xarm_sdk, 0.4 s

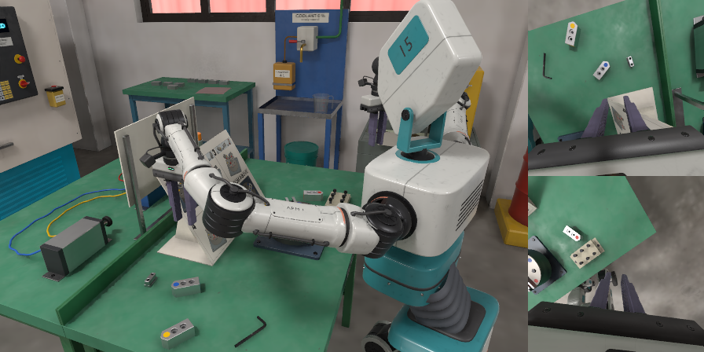R 329 -316 227, 0 0 -100, -38 -92 0, 24. L 508 390 174, -1 -1 -100, 97 25 -1, 36. Base. Camera -234 885 697, 61 -67 -42, -74 -67 -2
right.set_servo_cartesian([329.3, -315.9, 227.0, -180.0, 0.1, -22.5])
right.set_gripper_position(160)
left.set_servo_cartesian([508.3, 390.4, 174.2, -179.5, 0.3, 104.5])
left.set_gripper_position(240)
base.move(0.0, 0.0, 0.0)

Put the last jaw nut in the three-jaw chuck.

right.set_servo_cartesian([329.3, -315.9, 227.2, -180.0, 0.2, -22.5])
left.set_servo_cartesian([542.6, 472.9, 141.9, -180.2, -0.1, 112.9])
base.move(-0.1, 0.0, 0.0)
